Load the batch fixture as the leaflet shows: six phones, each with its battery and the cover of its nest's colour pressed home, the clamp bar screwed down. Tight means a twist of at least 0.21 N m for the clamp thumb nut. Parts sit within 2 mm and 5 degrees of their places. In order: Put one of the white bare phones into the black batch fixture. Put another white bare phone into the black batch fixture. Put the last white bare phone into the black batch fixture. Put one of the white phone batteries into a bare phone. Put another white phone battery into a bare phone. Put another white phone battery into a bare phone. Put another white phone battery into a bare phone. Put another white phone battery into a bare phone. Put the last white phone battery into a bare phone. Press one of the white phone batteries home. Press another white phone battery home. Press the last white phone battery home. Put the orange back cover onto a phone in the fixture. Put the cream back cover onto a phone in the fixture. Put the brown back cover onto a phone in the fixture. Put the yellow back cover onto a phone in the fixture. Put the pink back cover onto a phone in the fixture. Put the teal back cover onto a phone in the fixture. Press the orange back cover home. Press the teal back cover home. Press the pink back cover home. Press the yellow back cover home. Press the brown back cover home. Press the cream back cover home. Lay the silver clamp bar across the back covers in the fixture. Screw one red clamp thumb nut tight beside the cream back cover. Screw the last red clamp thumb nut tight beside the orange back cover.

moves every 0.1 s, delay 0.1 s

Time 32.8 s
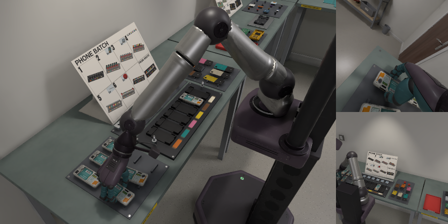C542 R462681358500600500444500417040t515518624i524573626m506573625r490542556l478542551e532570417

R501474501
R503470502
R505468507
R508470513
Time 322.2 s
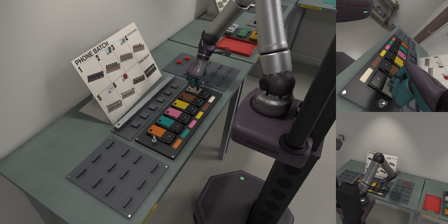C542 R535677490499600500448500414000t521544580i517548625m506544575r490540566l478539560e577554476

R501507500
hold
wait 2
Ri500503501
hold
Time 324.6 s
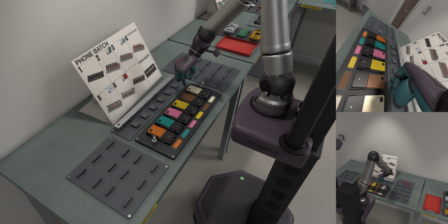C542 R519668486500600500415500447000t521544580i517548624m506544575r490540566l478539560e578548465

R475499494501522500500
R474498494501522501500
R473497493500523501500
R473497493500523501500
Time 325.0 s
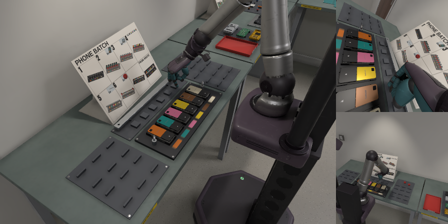C542 R510668485500600500405500470000t521544580i517548624m506544575r490540566l478539560e577547462

R473497493500523500500
R473497494500523500500
R472497494500522500500
R472497495501522501500
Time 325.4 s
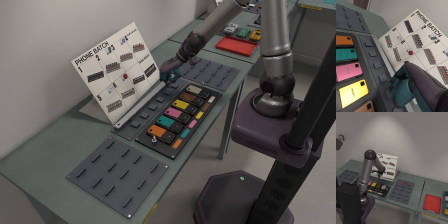C542 R501667482500600500400500495000t521544580i517548624m506544575r490540566l478539560e575547459

R473497495501522500500
R473497494501523500500
R474497493500523500500
R475498493500522501500
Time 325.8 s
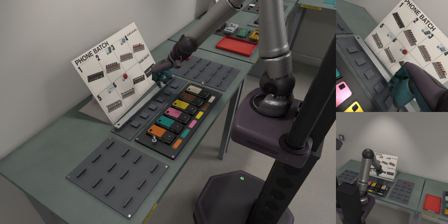C542 R491667481501600500402501521000t521544580i517548624m506544575r490540566l478539560e570547455

R476499493500521501500
R479499494501518500500
R481497495501516500500
R485496496501512500500
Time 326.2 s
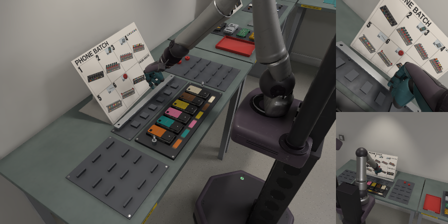C542 R483667479501600500410501543000t521544580i517548624m506544575r490540566l478539560e560548441

R490496497501509501500
R495498499
hold
hold
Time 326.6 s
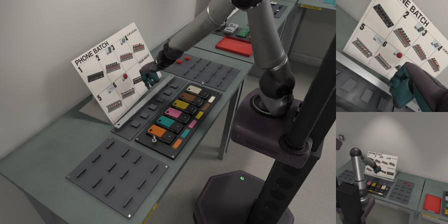C542 R480666478500600501414500551000t521544580i517548624m506544575r490540566l478539560e554551428

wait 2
Rt500500507i499507503m500500503
Rt499494526i500520505m499501518
Rt496472542i500544503m499519540
Rt495449534i503547498m500550544l501500500
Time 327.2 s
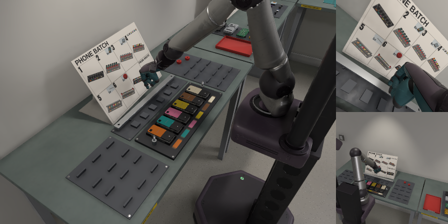C542 R480666478500600501414500551000t520544590i517556627m506543581r490540566l478539560e553551428

Rt497454516i504530497m501558529
Rt499472501i505516497m501542509
Rt499489498i504508498m501519500
hold
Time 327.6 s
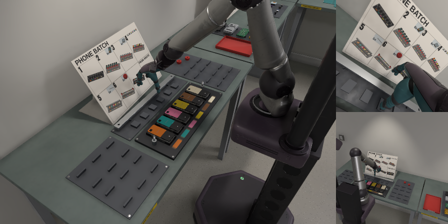C542 R480666478500600501414500551093t516492624i521601626m506600626r490540566l478539560e553551428

Rt499505500i501496500m500496499
R500502501t500508501i501493501m500490500
R499506502499500500500t500512501i500489501m500488500
R498510502t500513500i500487500m500488500
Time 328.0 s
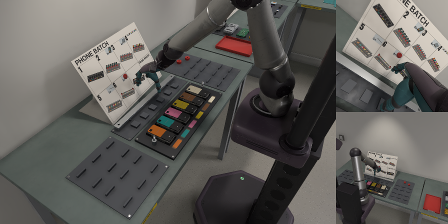C542 R480666478500600501414500551091t515494624i523600625m506601625r490540566l478539560e553551428

R498512503t500512500i500489500m500488500
R498513501t500512500i500489500m500488500
R498513501t500514500i500488500m500488500
R498516501i500488500m500489500
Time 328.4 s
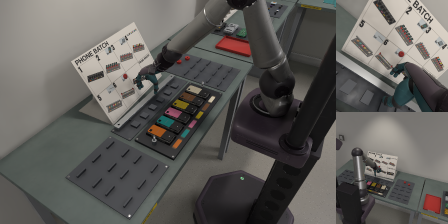C542 R478670478500600500414500551060t515510624i523585626m506585625r490540566l478539560e551552432

R498519501t500502500i500499500m500498500
R498520501t501511498i500495499m500494498r500500498l501501498
R499519500t500501500i500498500m500498500r501500500l500501500
R500516500t501510498i500492499m500493499r500500499l500501499
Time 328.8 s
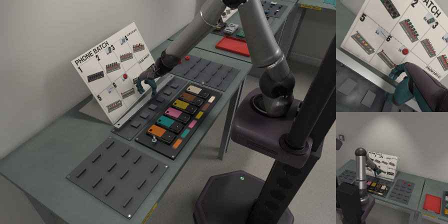C542 R477676479500600500414500551041t515520624i523577625m506576625r490540565l479539559e549554440

R501513500t500500501i500499500m500500501r500500501l500500501
R501508501t500497500
Rt499494501
R501501500
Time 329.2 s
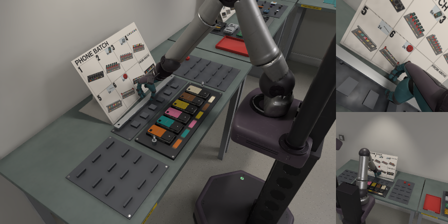C542 R477681479500600500414500551034t515524624i523572625m506573625r490540566l478539560e548556448

hold
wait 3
R502500500
R503501501
hold
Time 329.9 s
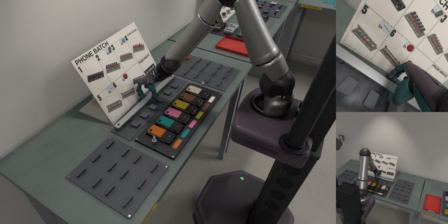C542 R477681478500600500414500551038t515520624i523573625m506573625r490540566l478539560e548556448

hold
hold
hold
Rt500506500i500496500m500495500
hold
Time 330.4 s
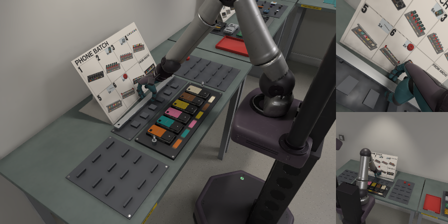C542 R478682479500600500414500551038t515520624i523573625m506573625r490540566l478539560e548556449

Ri500496500m500495500
Rt500504500i500496500m500495500
Rt500504500i500496500m500495500
R501499500t500499500i500496500m500495500
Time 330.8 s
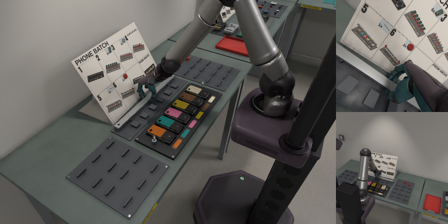C542 R478682479500600500414500551026t515526624i523568625m506567625r490540566l478539560e548556449

Ri500496500m500499500
Ri500496500
Rt501513497i499496499m500494498r500500499l500500499
Rt502525493i499491497m500489495r500500497l501500497
Rt503533488i498486495m499485493
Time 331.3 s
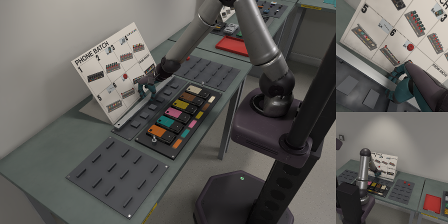C542 R477682479500600500414500551022t515527624i523564625m506564625r490540565l478539559e548556449

Rt503531488i498486495r500500497l501501497
Rt503531488i498485494m499484493r500500497
Rl500500498
Ri498485495r500500497l500500498
R502496500
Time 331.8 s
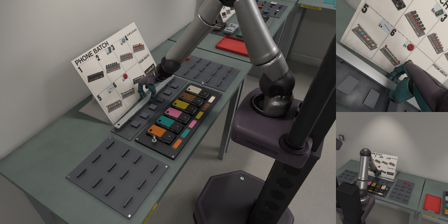C542 R477682479500600500414500551020t515528624i524563625m506563625r490540561l479540555e548556449

R502493500i498486495r500501497l500501498
R502489500
R502486500l500501498
R502483500r500501499l500501498
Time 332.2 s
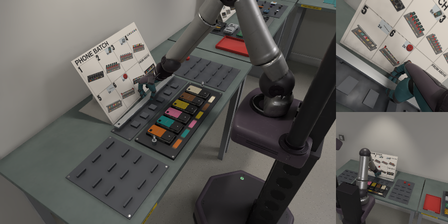C542 R478680479500600500414500551020t515528624i524563625m506563625r490541558l478541553e548556448

R502479501
R504476499
R507474497r499501499
R514476492
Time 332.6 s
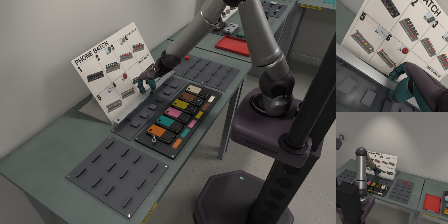C542 R478675479500600500414500551020t515528624i524563625m507563625r490541557l478542551e550553439

R521480489500501500500
R527486486
R531492484
R537498480
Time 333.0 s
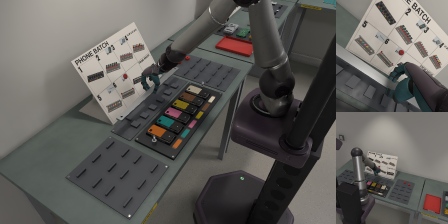C542 R483668475500600500415500552020t515528624i524563625m507563625r490542556l478542551e556550430

R541500477
R545501474
R545500473e538487507
R544500474
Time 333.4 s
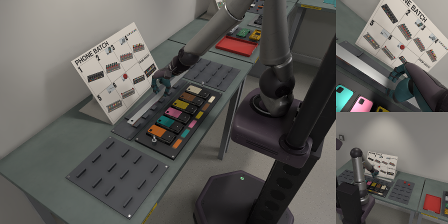C542 R495667468500600500415500552020t515528624i524563625m507563625r490542556l478542551e567545431

R541499476
R536500480
R530500483
R522501488
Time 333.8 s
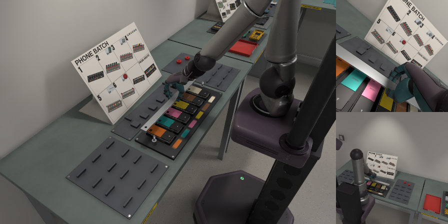C542 R509667460500600500415500552020t515528624i524563625m507563625r490542556l478542551e579542432

R516501492
hold
R505500498
hold
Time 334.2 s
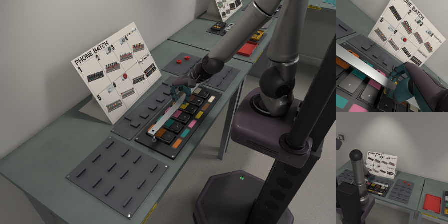C542 R515668456500600500415500552020t515528624i524563625m507563625r490542556l478542551e584541432

hold
hold
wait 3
R501501501
R501502501
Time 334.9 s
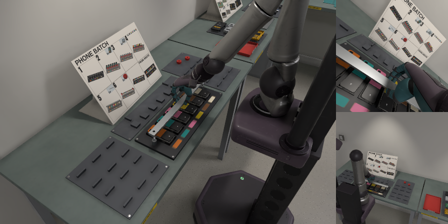C542 R515668456500600500415500552020t515528624i524563625m507563625r490542556l478542551e584541432

R501504501
R501505500
R501504501
R501503501
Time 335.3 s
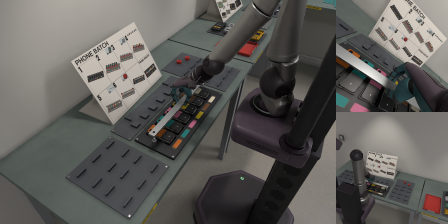C542 R515669456500600500415500552020t515528624i524563625m507563625r490542556l478542551e582541432

R501502501
hold
hold
hold
